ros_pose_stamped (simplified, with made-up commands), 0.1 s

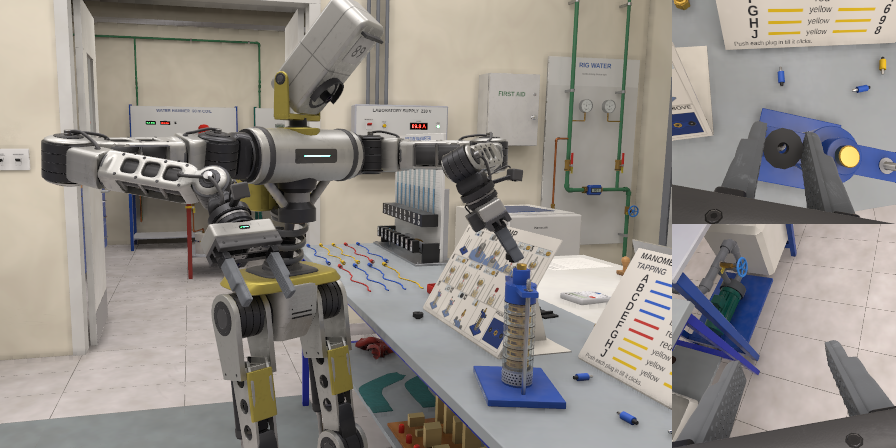R 454 -360 257, 72 1 -69, 1 -100 0, 65. L 510 189 262, 37 39 -85, 72 -69 0, 29. Base. Camera 1182 -833 476, -76 63 -13, 64 77 1
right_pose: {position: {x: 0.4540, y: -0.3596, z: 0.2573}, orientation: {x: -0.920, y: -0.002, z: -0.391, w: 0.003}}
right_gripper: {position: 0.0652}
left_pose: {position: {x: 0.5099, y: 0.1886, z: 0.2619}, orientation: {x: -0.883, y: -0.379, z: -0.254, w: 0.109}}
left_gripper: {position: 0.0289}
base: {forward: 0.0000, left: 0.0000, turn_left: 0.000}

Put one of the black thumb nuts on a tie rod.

right_pose: {position: {x: 0.4539, y: -0.3597, z: 0.2572}, orientation: {x: -0.920, y: -0.002, z: -0.391, w: 0.003}}
left_pose: {position: {x: 0.5134, y: 0.1922, z: 0.2551}, orientation: {x: -0.883, y: -0.379, z: -0.255, w: 0.109}}
left_gripper: {position: 0.0126}
